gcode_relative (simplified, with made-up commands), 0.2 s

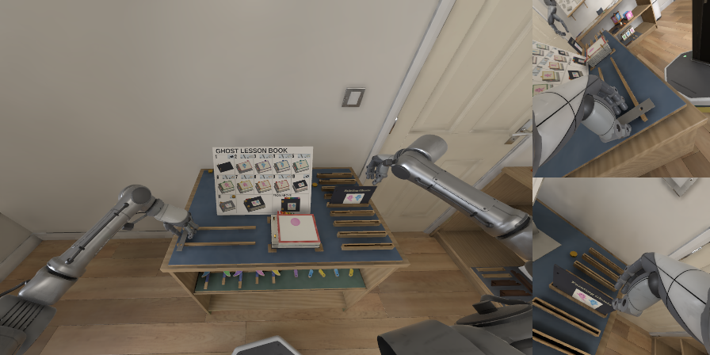R 576 -556 976, 0 0 -100, 98 -18 0, 18, tips 16 34 134, 25 68 135, 6 68 135, -12 69 131. L 574 223 825, 0 0 -100, 19 98 0, 29, tips 15 -28 134, 26 -73 135, 7 -73 135, -11 -43 71. Base. Head -12 41. Camera 137 -18 1464, 73 -15 -66, -20 -98 0

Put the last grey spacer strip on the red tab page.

T2 G91 G1 X0.9 Y-0.8 Z-3.0 A0.0 B0.0 C0.0 S28.5
